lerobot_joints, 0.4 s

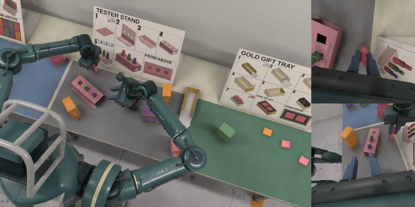R joints 74 50 -72 110 -66 61 -42, 416 -59 204, -7 75 -66, 100 8 -2, 28. L joints 91 20 -109 67 99 -74 -52, 562 120 59, 0 0 -100, 99 -14 0, 17. Torso joints 375. Base. Camera 10 -414 1445, 33 13 -94, 36 -93 0
{"right_j1.pos": 74.4, "right_j2.pos": 50.3, "right_j3.pos": -72.2, "right_j4.pos": 110.4, "right_j5.pos": -66.0, "right_j6.pos": 60.6, "right_j7.pos": -42.1, "right_grip.pos": 26, "left_j1.pos": 91.0, "left_j2.pos": 19.5, "left_j3.pos": -108.6, "left_j4.pos": 67.0, "left_j5.pos": 98.5, "left_j6.pos": -73.6, "left_j7.pos": -52.3, "left_grip.pos": 15, "t1.pos": 375.3, "forward.pos": 0.0, "left.pos": 0.0, "turn_left.pos": 0.0}

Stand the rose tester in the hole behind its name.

{"right_j1.pos": 74.4, "right_j2.pos": 50.3, "right_j3.pos": -72.3, "right_j4.pos": 110.4, "right_j5.pos": -66.0, "right_j6.pos": 60.6, "right_j7.pos": -42.1, "right_grip.pos": 26, "left_j1.pos": 91.6, "left_j2.pos": 19.8, "left_j3.pos": -108.3, "left_j4.pos": 67.4, "left_j5.pos": 98.7, "left_j6.pos": -74.3, "left_j7.pos": -52.2, "left_grip.pos": 0, "t1.pos": 375.3, "forward.pos": 0.0, "left.pos": -0.2, "turn_left.pos": 0.0}
